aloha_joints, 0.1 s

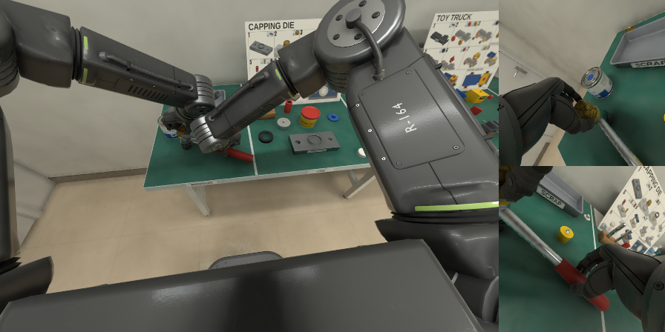R joints 111 0 -127 101 71 -71 129, 496 18 36, 0 0 -100, 92 -39 0, 19, tips 12 22 104, 19 53 106, 5 54 105, -9 36 47, -18 35 43. L joints 121 12 -137 99 84 -81 135, 547 156 96, 5 13 -99, -54 -83 -14, 18, tips 13 -19 104, 12 -61 106, 6 -38 52, -8 -35 48, -18 -34 44. Torso joints 583. Base. Camera 123 -8 490, 54 -7 -84, -13 -99 0
[2.105, 0.216, -2.392, 1.727, 1.463, -1.416, 2.363, 0.23, 0.013, -0.019, 0.104, 0.012, -0.061, 0.106, 0.006, -0.038, 0.052, -0.008, -0.035, 0.048, -0.018, -0.034, 0.044, 1.936, 0.007, -2.215, 1.770, 1.240, -1.240, 2.258, 0.24, 0.012, 0.022, 0.104, 0.019, 0.053, 0.106, 0.005, 0.054, 0.105, -0.009, 0.036, 0.047, -0.018, 0.035, 0.043, 0.583, 0.000, 0.000, 0.000]

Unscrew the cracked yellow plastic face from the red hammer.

[2.104, 0.215, -2.392, 1.725, 1.464, -1.416, 2.361, 0.27, 0.012, -0.016, 0.105, 0.012, -0.064, 0.106, 0.006, -0.038, 0.052, -0.008, -0.035, 0.047, -0.018, -0.034, 0.044, 1.930, 0.005, -2.219, 1.766, 1.237, -1.238, 2.258, 0.05, 0.016, 0.040, 0.099, 0.019, 0.044, 0.103, 0.005, 0.048, 0.103, -0.009, 0.036, 0.047, -0.017, 0.034, 0.043, 0.583, 0.000, 0.000, 0.000]
